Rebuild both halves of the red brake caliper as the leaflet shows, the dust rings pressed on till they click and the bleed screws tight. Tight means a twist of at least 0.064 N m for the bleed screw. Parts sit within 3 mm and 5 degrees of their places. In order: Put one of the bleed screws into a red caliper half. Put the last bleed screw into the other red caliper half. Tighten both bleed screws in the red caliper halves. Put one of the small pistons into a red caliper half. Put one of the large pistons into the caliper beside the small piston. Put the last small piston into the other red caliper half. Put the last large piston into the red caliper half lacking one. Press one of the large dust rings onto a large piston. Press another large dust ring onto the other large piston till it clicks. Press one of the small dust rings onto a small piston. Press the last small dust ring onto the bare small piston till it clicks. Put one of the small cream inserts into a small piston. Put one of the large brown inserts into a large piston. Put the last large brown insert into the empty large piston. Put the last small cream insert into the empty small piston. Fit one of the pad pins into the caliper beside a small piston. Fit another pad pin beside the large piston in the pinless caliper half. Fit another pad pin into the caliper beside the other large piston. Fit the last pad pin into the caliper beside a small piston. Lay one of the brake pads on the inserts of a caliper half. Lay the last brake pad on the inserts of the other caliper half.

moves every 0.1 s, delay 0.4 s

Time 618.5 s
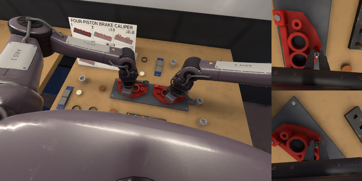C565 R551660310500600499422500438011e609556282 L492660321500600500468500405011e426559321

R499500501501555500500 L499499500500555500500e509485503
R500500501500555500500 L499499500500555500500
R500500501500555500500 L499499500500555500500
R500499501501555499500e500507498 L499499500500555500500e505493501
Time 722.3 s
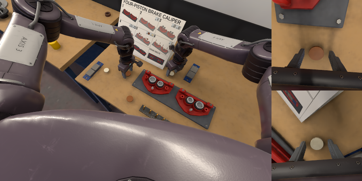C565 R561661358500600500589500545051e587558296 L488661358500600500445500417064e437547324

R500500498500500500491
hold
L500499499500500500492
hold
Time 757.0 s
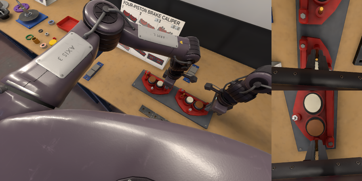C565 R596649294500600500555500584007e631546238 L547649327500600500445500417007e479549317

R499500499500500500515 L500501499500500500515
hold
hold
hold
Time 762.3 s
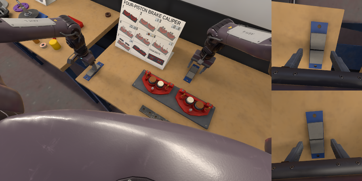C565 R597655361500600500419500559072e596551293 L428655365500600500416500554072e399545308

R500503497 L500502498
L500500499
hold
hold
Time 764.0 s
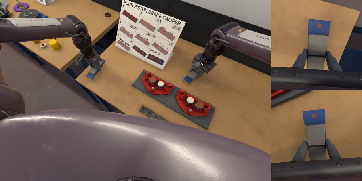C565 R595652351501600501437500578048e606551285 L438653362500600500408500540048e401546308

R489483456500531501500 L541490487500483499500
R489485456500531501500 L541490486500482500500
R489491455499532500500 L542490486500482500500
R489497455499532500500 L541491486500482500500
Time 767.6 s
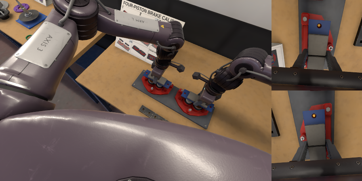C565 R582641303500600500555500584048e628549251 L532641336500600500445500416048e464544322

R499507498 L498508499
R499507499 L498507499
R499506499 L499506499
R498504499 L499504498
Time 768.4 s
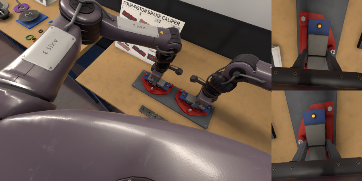C565 R582648303500600500555500584048e628552252 L532648336500600500445500416048e466547322

R499501499500500500514 L498501499500500500514
hold
hold
hold
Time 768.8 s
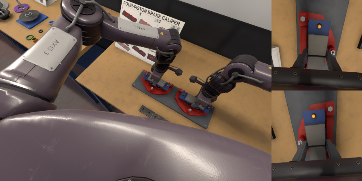C565 R582648303500600500555500584048e627552253 L532649336500600500445500416048e466548322

L499500499
hold
R499496498 L499496499
R499490499 L499489499
R501483500 L496481498
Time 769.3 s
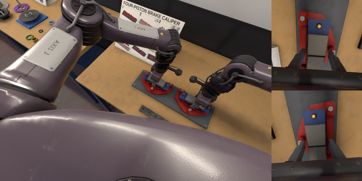C565 R582649303500600500555500584061e628552253 L532649336500600500445499416061e466548322

R508478502 L489475498
R518478504 L478475496
R531484508 L463481494e463485505
R541491511 L453488492e454488504
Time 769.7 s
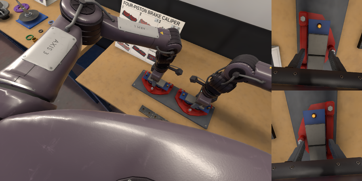C565 R582648303500600500555500584062e628552252 L532648336500600500445500416062e466547322

R544495512 L448495492e453493501
R544497512 L448499492e452496498
R544498512 L448500491e454496494
R545497512e499498502 L451500492
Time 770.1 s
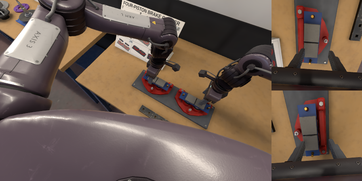C565 R588640305500600500555500584062e629549247 L525638335500600500445500416062e454541324

R544497511e499497506 L459500493
R544497512e498497510 L468500494
R544499512 L479501496
R542498511 L488500498
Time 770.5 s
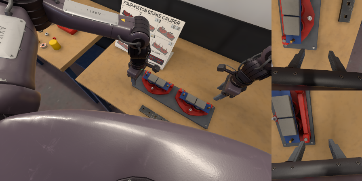C565 R608637311499600500555500584062e630548243 L503636332500600500445500416062e433537323

R535498509 L494500499
R526498507
R516498504
R509498501
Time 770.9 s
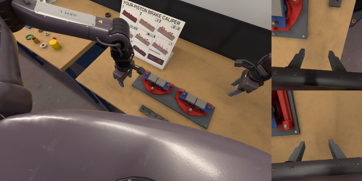C565 R631637317499600500555500584062e630547246 L487636329500600500445500416062e420536319

R503498500
hold
L499499499
hold
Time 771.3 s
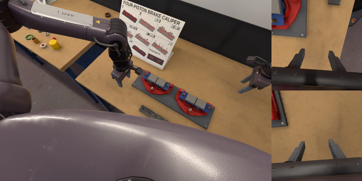C565 R642636320499600500555500584062e628547250 L485636329500600500445500416062e419536319

hold
hold
hold
hold
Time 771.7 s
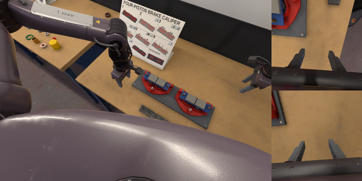C565 R644636321500600500555500584062e628547251 L485636329500600500445500416062e419536319

hold
hold
hold
hold
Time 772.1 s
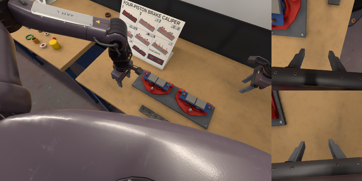C565 R644636321500600500555500584062e628547251 L485636329500600500445500416062e419536319

hold
hold
hold
hold
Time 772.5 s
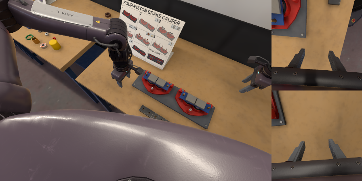C565 R644636321500600500555500584062e628547251 L485636329500600500445500416062e419536319

done
